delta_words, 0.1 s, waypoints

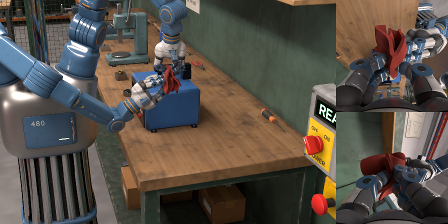R -25 544 1527, 79 -57 22, -55 -82 -16, 0, tips 0 -14 117, 14 9 120, -16 8 119. L 4 493 1532, -6 97 25, -97 0 -23, 6, tips 0 15 113, 16 -14 114, -15 -13 115. Camera 1682, 0 40 92, 100 0 0

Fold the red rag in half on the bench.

R right 0 tipaway 0t500515490i501489495m500491495 L right 0 tipaway 0 open 14t500509503i499495500m500496500
